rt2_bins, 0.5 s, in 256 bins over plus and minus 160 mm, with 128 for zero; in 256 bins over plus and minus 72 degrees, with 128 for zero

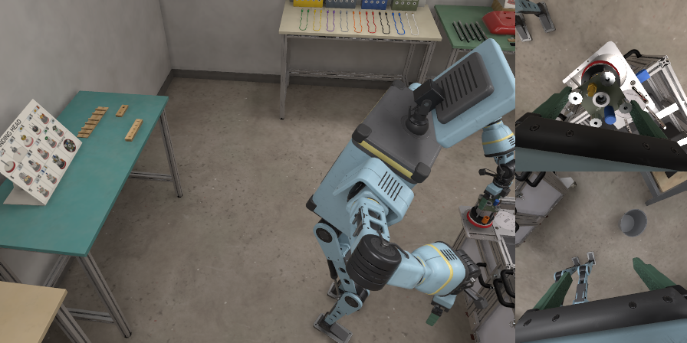R 330 -331 992, -1 1 -100, 0 -100 -1, 110. L 406 481 735, -1 0 -100, 42 91 0, 103. Base. Camera 225 -1093 2107, -41 59 -70, 83 56 -2

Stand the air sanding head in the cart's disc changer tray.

0 128 128 128 128 128 128 0 128 130 119 128 128 128 110 128 128 128
